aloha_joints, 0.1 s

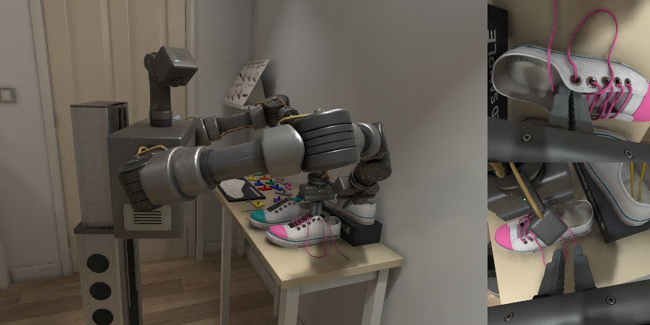R joints 112 24 -111 84 -43 40 -110, 588 -64 165, -8 60 -80, 99 14 0, 12. L joints 110 3 -110 86 -71 21 97, 540 32 76, 0 -3 -100, -97 -24 1, 4. Torso joints 609. Base. Camera 228 -906 507, 7 97 -25, 100 -6 4
[1.912, 0.050, -1.922, 1.496, -1.232, 0.368, 1.691, 0.03, 1.946, 0.421, -1.937, 1.474, -0.747, 0.692, -1.919, 0.11, 0.609, 0.000, 0.000, 0.000]

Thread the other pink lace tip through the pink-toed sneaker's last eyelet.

[1.917, 0.031, -1.940, 1.479, -1.239, 0.379, 1.688, 0.06, 1.952, 0.420, -1.938, 1.470, -0.751, 0.698, -1.920, 0.11, 0.608, 0.000, 0.000, 0.000]
